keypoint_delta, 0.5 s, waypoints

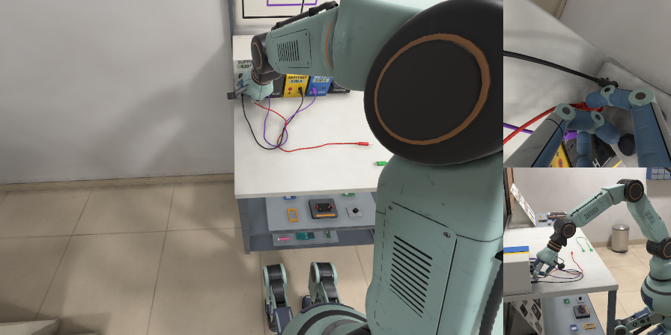R 1 425 564, -17 83 53, -4 -54 84, 17, tips 0 28 102, 10 2 129, -11 1 129. Base. Camera 451, 0 84 55, 100 0 0

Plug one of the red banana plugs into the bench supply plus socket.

R500499500500504493500494507t500498496i499500500m489513511 B500500500
